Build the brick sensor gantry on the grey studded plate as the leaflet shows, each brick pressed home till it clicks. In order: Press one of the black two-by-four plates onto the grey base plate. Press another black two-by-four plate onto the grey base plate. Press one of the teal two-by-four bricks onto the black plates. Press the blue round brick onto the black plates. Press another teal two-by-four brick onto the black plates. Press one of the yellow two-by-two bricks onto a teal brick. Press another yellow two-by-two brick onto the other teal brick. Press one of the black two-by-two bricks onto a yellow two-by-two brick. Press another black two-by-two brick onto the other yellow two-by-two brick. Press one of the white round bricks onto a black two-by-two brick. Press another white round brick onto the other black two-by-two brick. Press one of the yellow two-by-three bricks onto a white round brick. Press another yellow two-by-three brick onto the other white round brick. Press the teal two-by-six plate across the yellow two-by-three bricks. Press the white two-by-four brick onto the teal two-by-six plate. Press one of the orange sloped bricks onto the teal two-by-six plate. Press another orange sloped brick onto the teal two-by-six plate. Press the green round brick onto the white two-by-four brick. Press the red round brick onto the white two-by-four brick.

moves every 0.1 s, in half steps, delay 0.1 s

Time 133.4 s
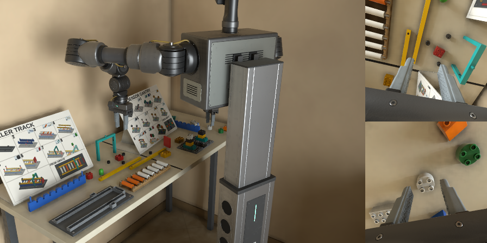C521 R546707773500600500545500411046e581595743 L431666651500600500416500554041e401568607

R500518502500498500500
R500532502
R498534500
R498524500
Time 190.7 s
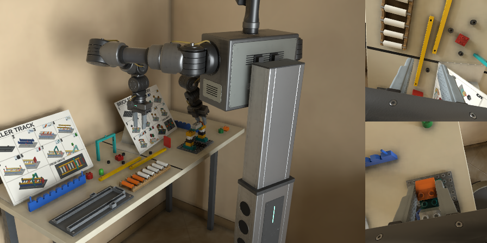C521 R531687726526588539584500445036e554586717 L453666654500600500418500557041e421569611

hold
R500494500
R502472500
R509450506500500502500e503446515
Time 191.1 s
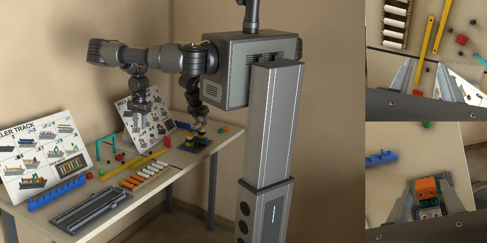C521 R531685726526588539584500445046e554584717 L453666654500600500418500557041e421569611

R533450529497500504500e525430536
R558466555493502503500
R573496574491502504500
R573518584491502506500
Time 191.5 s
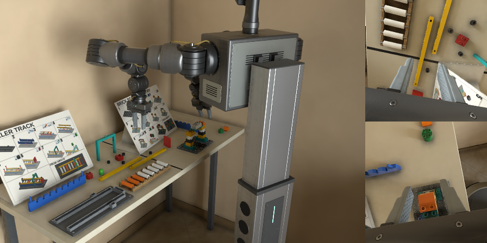C521 R540679735524590536584500445046e563574727 L453666653500600500418500557041e421569611

R568538587488502508500e598518561
R560546584488502508500e601536553
R561552580490502508500e603556544
R564556574491500506500e605562534
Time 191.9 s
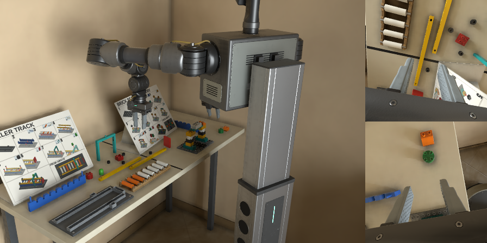C521 R551686750520593530583500444046e577577736 L453666654500600500418500557041e421569611

R571558574491500506500e597554524
R571560570491502506500e578542516
R565554562493502507500e563534509
R553552550495500505500e553540503
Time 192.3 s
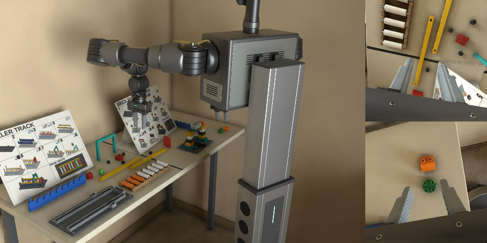C521 R565697764517596523582499443046e595588741 L453666654500600500418500557041e421569611

R536546534497500504500e533540497
R519538518
R507520507
hold
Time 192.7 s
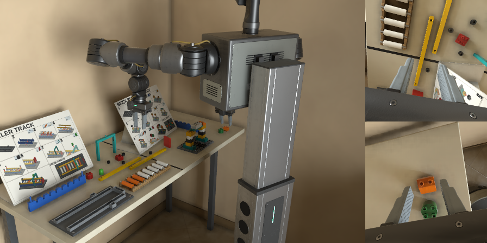C521 R571706770515597521582499443046e602596740 L453666654500600500418500557041e421569611

hold
hold
hold
R500520500
R500538502
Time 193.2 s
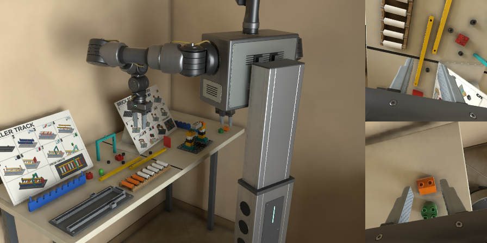C521 R571706770515597521582500443046e602596740 L453666654500600500418500557041e421569611

R500542500500498500500
R500528502
R502514500
hold
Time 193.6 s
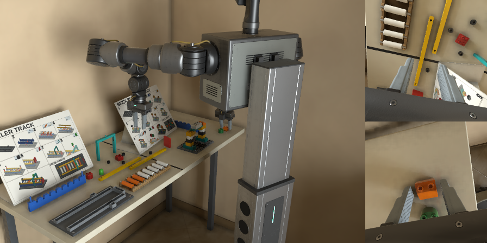C521 R571713771515597521583500444046e600601738 L453666654500600500418500557041e421569611

hold
R498500500500500500460
R498500500500500500460
R500500500500500500460
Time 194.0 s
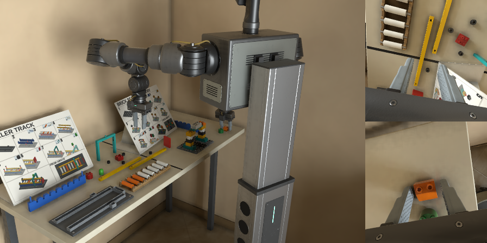C521 R571713770515597521583500444046e600602738 L453666654500600500418500557041e421569611

hold
R500498500500500500468
hold
R498496498
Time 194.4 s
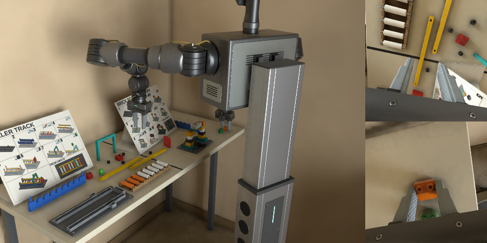C521 R571713770515597521583500444031e600602738 L453666654500600500418500557041e421569611

R495474493
R489448485
R475432464
R461432443
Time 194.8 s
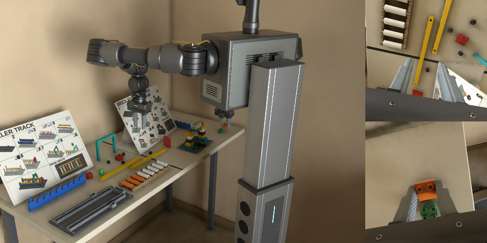C521 R569705767514597522583500444031e602596740 L453666654500600500418500557041e421569611

R447434428500500500500e478458506
R442436423e465460501
R440436422
R441436420
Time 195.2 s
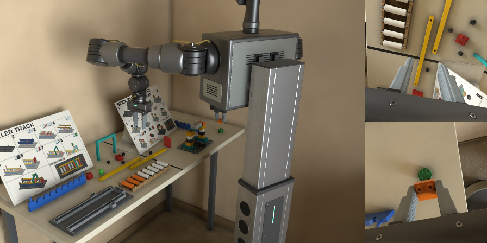C521 R558692753514597522583501444031e596588741 L453666654500600500418500557041e421568611

R438436422e439458490
R438436422e428442485
R436442422498498498500e413438474
R433446417e417446469
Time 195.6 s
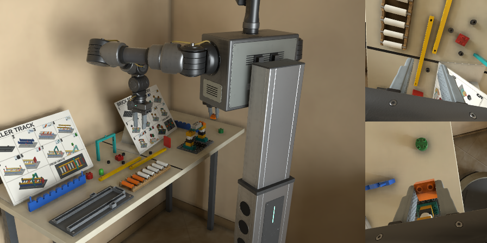C521 R548681740514597522583501444031e587581739 L453666654500600500418500557041e421569611

R428458414e409454457
R428472414500500500500e407468448
R426486413e410484443
R424498411e411494435
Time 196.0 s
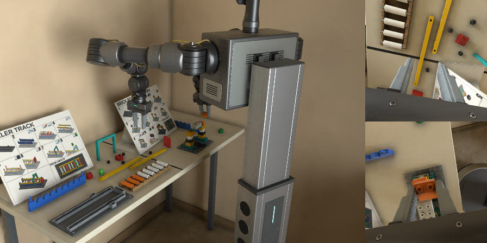C521 R534674723514597522583500445031e570572731 L453666654500600500418500557041e421568611

R424510411e413500427
R425514415500498500500e420508424
R437532428e436528432
R452544443e458546446
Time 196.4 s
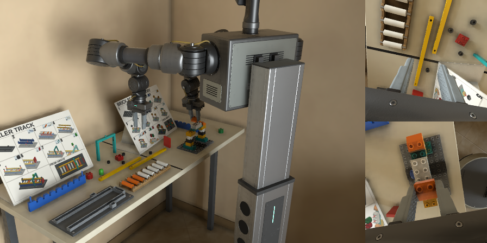C521 R519676706514596522584500445031e552572717 L453666654500600500418500557041e421569611

R474546468e478550467
R490540488
R500524500
hold
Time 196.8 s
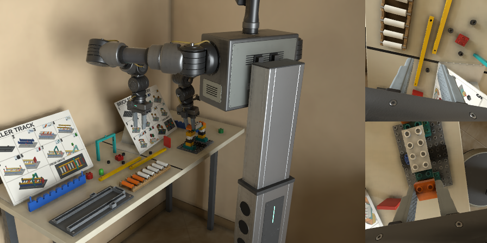C521 R514684700514596522584500445031e546581709 L453666654500600500418500557041e421569611

hold
hold
hold
R500506500
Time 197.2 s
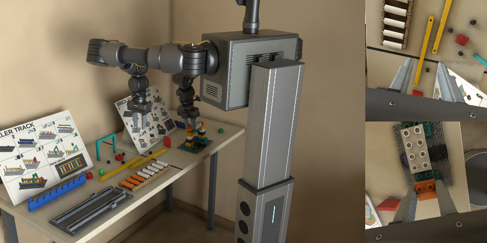C521 R515685700514597522584500445031e546582709 L453666654500600500418500557041e421569611

R500514500498498500500
R498516500
R500512500
R500512498
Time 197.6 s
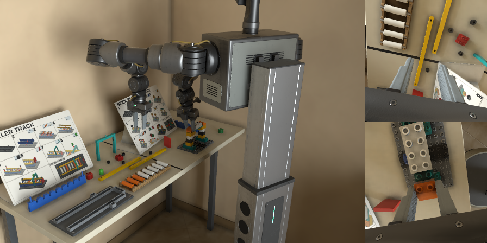C521 R514687700514597521584499446031e546583709 L453666654500600500418500557041e421569611

R500518498
R500520498
R500518498
R502520500
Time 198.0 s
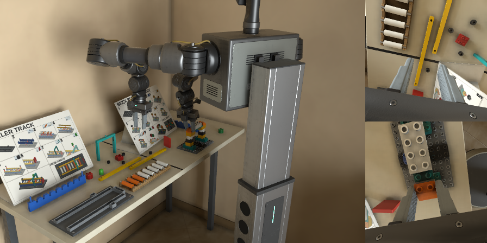C521 R514688700514597522584500446031e546584708 L453666653500600500418500557041e421569611

R502518500
R502510500
R502504500
R500502500
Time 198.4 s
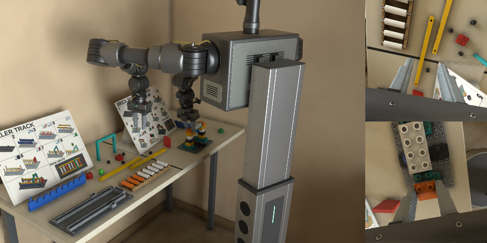C521 R514688700514597522584500446031e546584708 L453666654500600500418500557041e421569611

hold
hold
R500500500500500500500
hold
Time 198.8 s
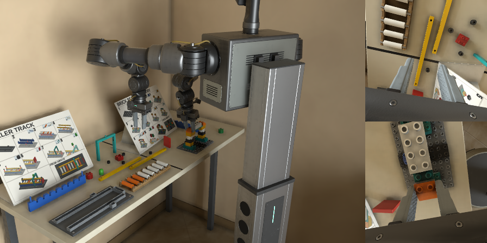C521 R514688700514597522584500446031e546584708 L453666654500600500418500557041e421569611

hold
hold
R500500500500500500515
hold
hold
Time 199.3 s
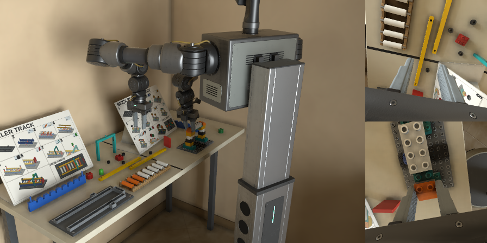C521 R514688700514597522584500446038e546584708 L453666654500600500418500557041e421569611

hold
R502498500
R504478501
R505454507
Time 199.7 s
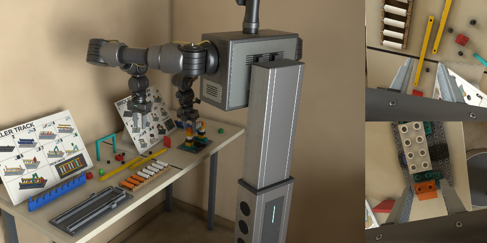C521 R514687700514597522584500446046e546583709 L453666654500600500418500557041e421569611

R517440528500500502500
R533442556498502502500
R553456578495504503500
R564476587493504505500
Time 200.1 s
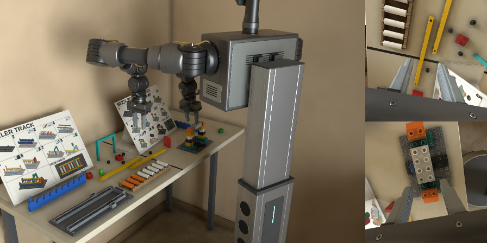C521 R518677707513597521584500445046e551576715 L452666653500600500418500557041e421569611

R572496588491506506500e594482579
R574508587491506506500e600492571
R575518583491506506500e597502563
R573526580491508506500e599510553
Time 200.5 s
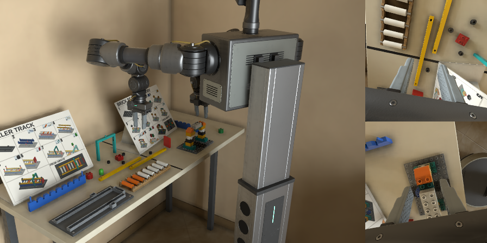C521 R532676724510598515582500442046e568572731 L453666654500600500418500557041e421569611

R573536580490508508500e595518546
R571540580490508508500
R570552578490506508500
R562552576490506508500e583548521
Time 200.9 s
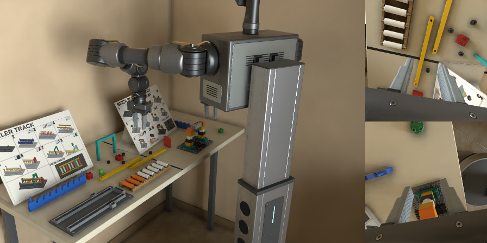C521 R548684742505600507578500438046e591577741 L453666654500600500418500557041e421569611

R561562572493506507500e575556511
R559568571493506507500e558554504
R552568564495506505500
R544568552495504505500
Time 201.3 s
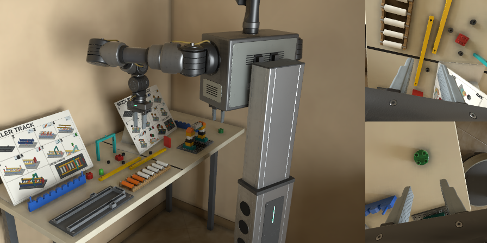C521 R558696754502600501576500435046e601585743 L453666654500600500418500557041e421569611

R526556532
R513544515
R502526502
hold
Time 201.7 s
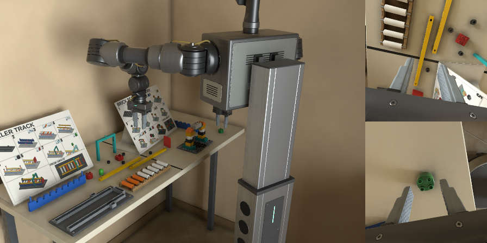C521 R563706760500600499575499434046e603593741 L453666654500600500418500557041e421569611

hold
R500500500
hold
R500506500
R498522500
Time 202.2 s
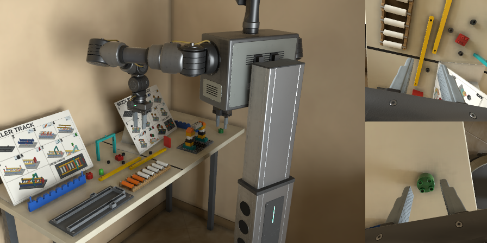C521 R563707760500600500575500434046e603595741 L453666654500600500418500557041e421569611

R498534502
R500532502
R500520502502500500500
R500510500
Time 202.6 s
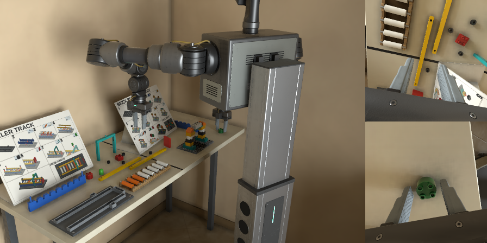C521 R562713761500600500575500434046e601599739 L453666654500600500418500557041e421569611

hold
hold
hold
R502498500500500500460
R502498500500500500460
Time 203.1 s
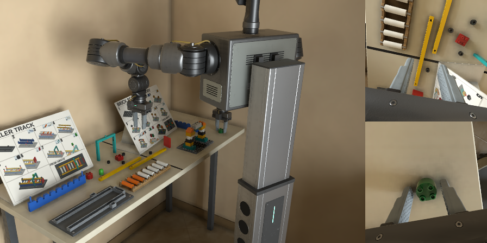C521 R562713761500600500575500434046e601599739 L453666654500600500418500557041e421569611

R500500500500500500460
R500500500500500500490
R498490498500500500490
R497466495500500500490
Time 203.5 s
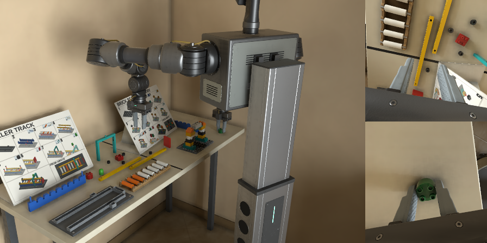C521 R562713761500600500575500434030e601599739 L453666654500600500418500557041e421569611

R488440487
R475424470500498500500e504440519
R462420455500496500500
R454418444498494498500
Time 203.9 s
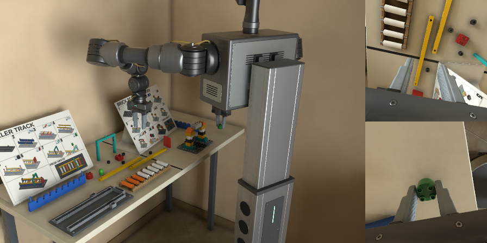C521 R559701757499600501576501435030e603589742 L453666654500600500418500557041e421569611

R447420438498494500500
R444424433498494500500
R443430429500494500500
R440436426500492500500
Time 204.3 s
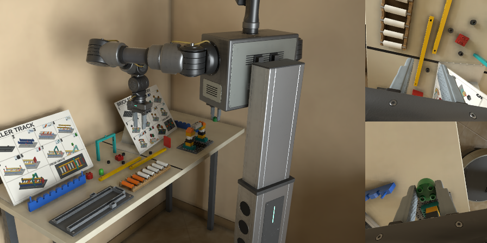C521 R549686745500600501578501438030e598580743 L453666654500600500418500557041e421569611

R434444421498492500500e437466487
R431454418498492500500
R431468417500494498500
R428480412500494500500
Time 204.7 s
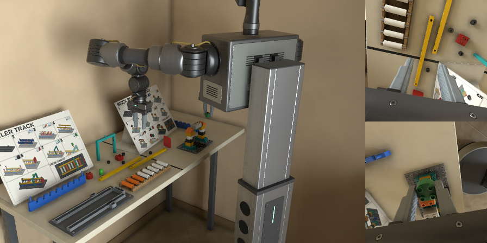C521 R538677731500600500581501441030e589575741 L453666654500600500418500557041e421569611

R430492414500494500500
R438504422
R450514437500496500500
R469524461
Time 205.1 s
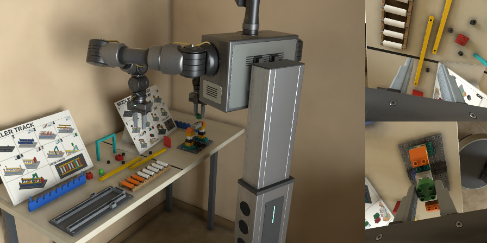C521 R524675713500600501583500445030e572577732 L453666654500600500418500557041e421569611

R484524480
R495516495
hold
hold
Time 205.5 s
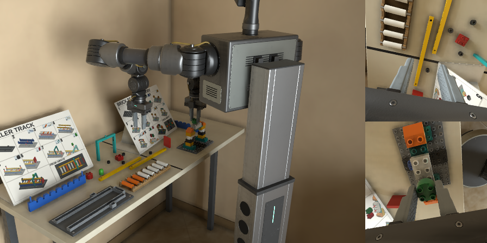C521 R520678709500600500584500445030e569580730 L453666654500600500418500557041e421569611

hold
R500504500
R502508502
R502510502
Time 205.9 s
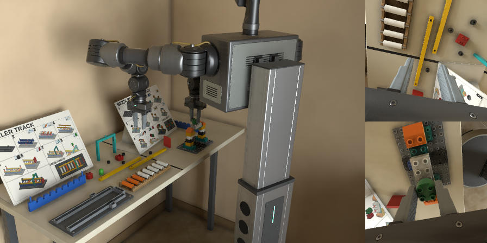C521 R520679709500600501584500445030e569580730 L453666654500600500418500557041e421569611

R502510502
R500514500
R500518498
R500520498
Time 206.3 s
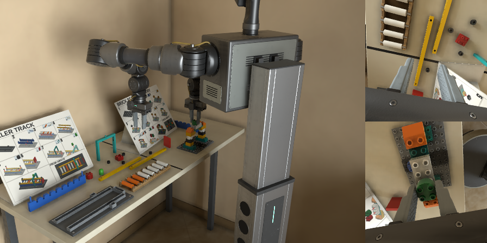C521 R521680710500600501584500445030e569581730 L453666654500600500418500557041e421569611

R500522500
hold
hold
R500510500
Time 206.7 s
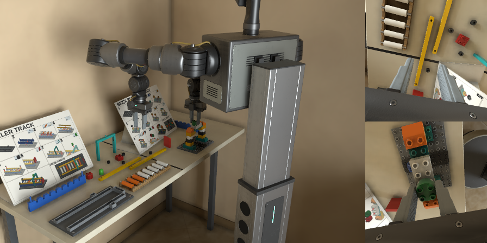C521 R521681710500600501584501445030e569582730 L453666653500600500418500557041e421569611

R500502500
hold
R500500498
R500500498
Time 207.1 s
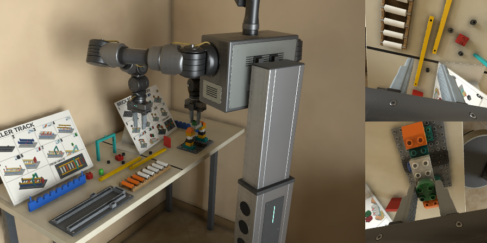C521 R521681710500600501584501445030e569582730 L453666654500600500418500557041e421569611

hold
hold
R500500500498500500515 L500500500500500500505
R500500500498500500511
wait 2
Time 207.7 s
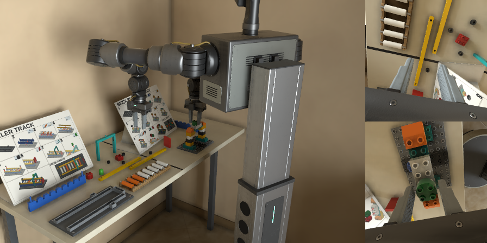C521 R520681710500600500584500445045e569582730 L453666654500600500418500557044e421569611

R502486500 L489504492
R504460501 L470514479500502500500
R509432508 L448528465500504500500
R517412518 L430544453500508500500
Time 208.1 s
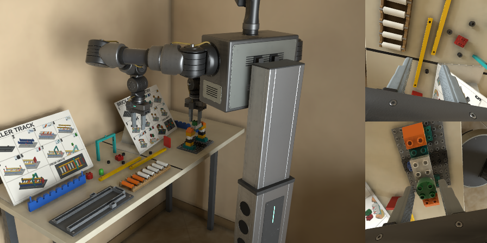C521 R521678710500600500584500445041e570580731 L450667652500600500418500557046e420570608

R525400528e538424524 L419554445500510500500
R530398533e541404521 L416558444500510500500
R534396535e538398512 L414560443500510500500
R536396536e545402509 L414560443502510500500
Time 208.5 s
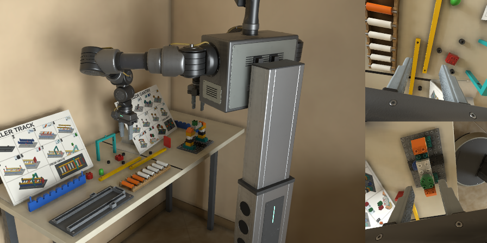C521 R526657715500600500584500445041e578560736 L434678641500600499422501562046e417576592

R536394536e553412509 L412560441502512500500
R536394536e551404498 L412560441502512502500
R534396535e551404492 L412560443500512502500
R536396536 L414560443500510500500
